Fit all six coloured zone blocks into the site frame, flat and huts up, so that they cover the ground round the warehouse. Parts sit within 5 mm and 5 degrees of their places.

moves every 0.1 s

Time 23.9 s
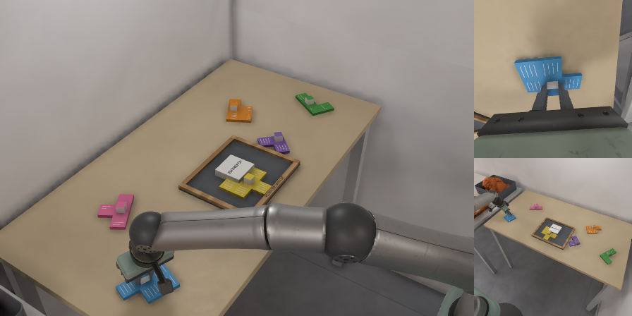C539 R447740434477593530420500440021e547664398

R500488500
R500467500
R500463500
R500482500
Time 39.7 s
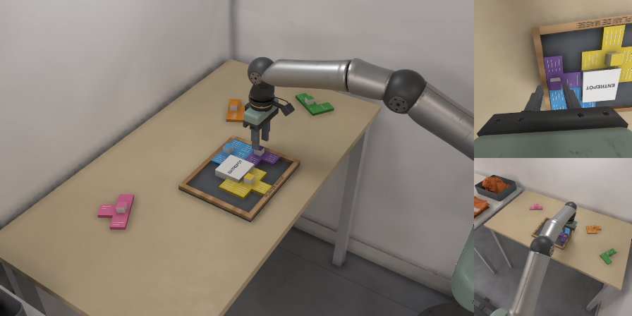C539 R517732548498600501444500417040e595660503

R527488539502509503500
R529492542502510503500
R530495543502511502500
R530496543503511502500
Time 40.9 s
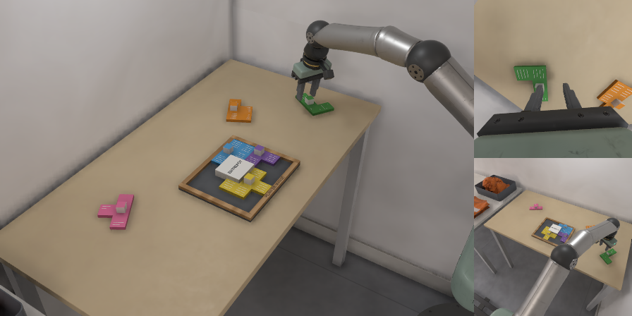C539 R554729604491598516411499454040e612654523

R515508524502506501500
R507507513
R502504505501501500500
R501501502
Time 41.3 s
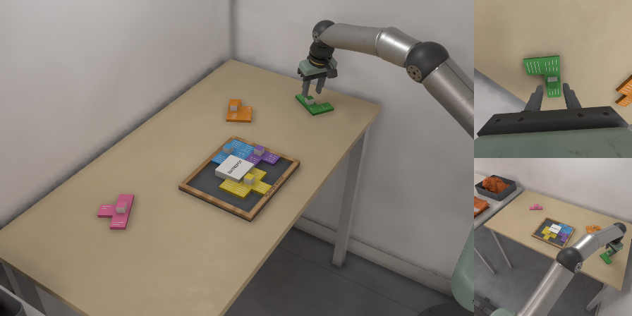C539 R559732612491598519409499459040e613657527

R500500500500500500500
R500500500
R500501500
R499509501
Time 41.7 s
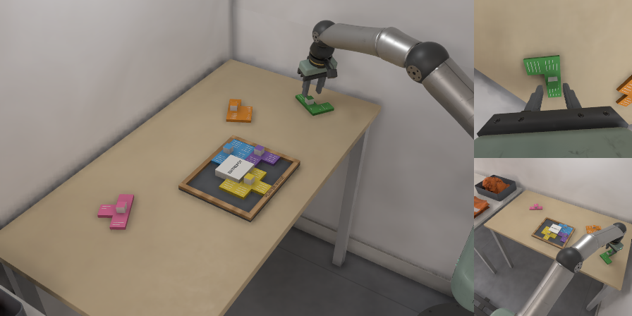C539 R559732612491598519409499459040e613657527

R499517503
R498518503
R499513502
R499508501
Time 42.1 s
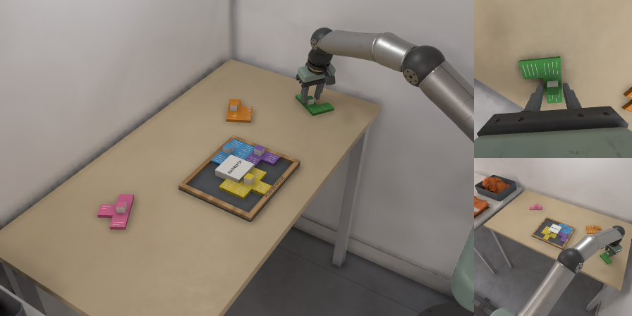C539 R558739613491598519409499459040e612660529

R500504501
hold
R500500500
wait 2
R500500500500500500460
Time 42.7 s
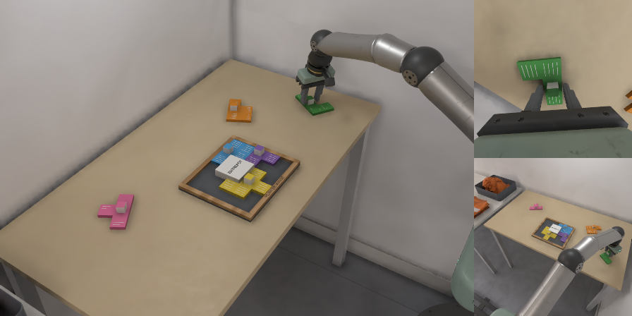C539 R558740613491598519409499459040e612661529

hold
hold
hold
R500490500
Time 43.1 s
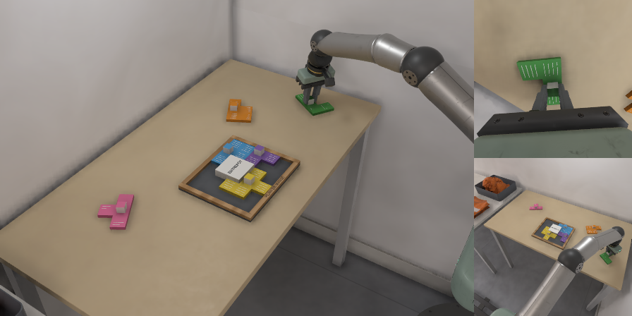C539 R558740613491598519409499459021e612661529

R500473500
R501470500
R501484500
hold
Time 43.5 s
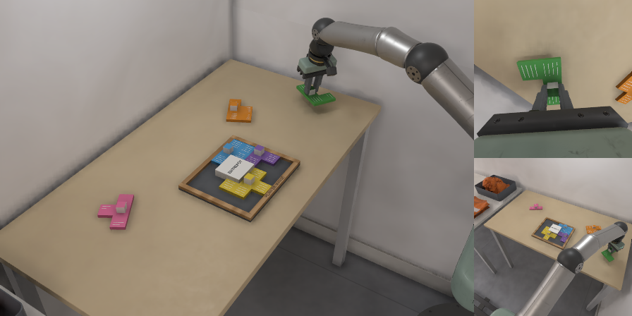C539 R558731613491598519409499459021e614658528

hold
R491493485500498500500
R483486468500495500500
R478484458500494500500e492479471
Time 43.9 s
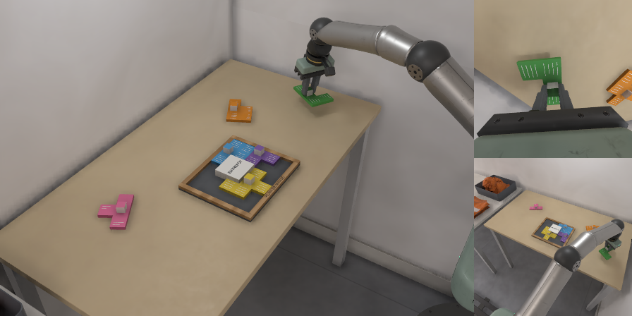C539 R554727606490598518410499456021e613654524

R477488456499494499500e492482471
R475491454499494499500e494483472
R476492455500494500500
R475494455500493500500
